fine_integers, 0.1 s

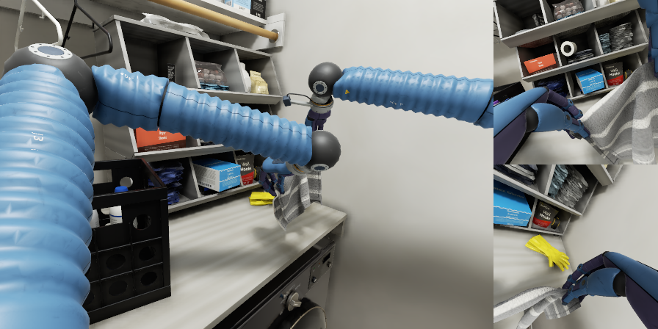R 810 -19 283, -2 -2 -100, 99 -16 -2, 1, tips 12 29 145, 24 45 143, 3 46 143, -11 42 137. L 725 83 190, 54 -8 -84, -48 -84 -23, 3, tips 14 -29 145, 22 -47 143, 5 -49 143, -10 -42 138. Camera 26 175 432, 97 1 -24, 2 -100 5
80997,-1936,28282,-23899,-20356,437,109,1214,2924,14474,2367,4464,14327,350,4603,14270,-1066,4153,13748,72550,8305,18993,-28128,8454,-8591,321,1398,-2941,14463,2196,-4657,14281,536,-4866,14320,-1047,-4217,13802

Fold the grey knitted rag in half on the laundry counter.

81907,-2896,26984,-21557,-22197,-406,0,1758,6900,13740,1677,2378,13050,477,3316,13570,-1064,4134,13739,72241,8128,19977,-28364,9493,-6797,0,1767,-7113,13637,1799,-2537,13099,516,-3596,13654,-1041,-4236,13774
